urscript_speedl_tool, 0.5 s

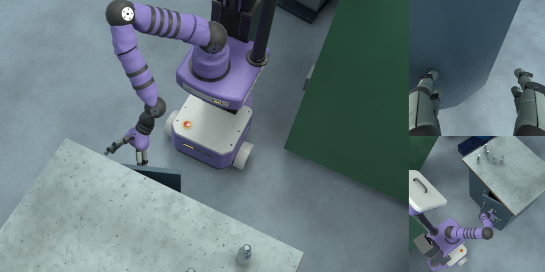R -222 1752 815, -45 72 -53, -76 0 65, 126, tips 18 -76 146, 18 74 146, -18 74 147, -18 -74 147. Camera 2508, 3 88 47, 100 -4 0

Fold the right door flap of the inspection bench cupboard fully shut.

speedl(in_tool([0.023, -0.136, 0.052, -0.12, 0.06, 0.11]), a=5)
rq_move(0)
set_thumb([0.001, 0.006, 0.002])
set_index([0.000, 0.000, 0.000])
set_middle([0.000, 0.000, 0.000])
set_ring([0.000, 0.000, 0.000])
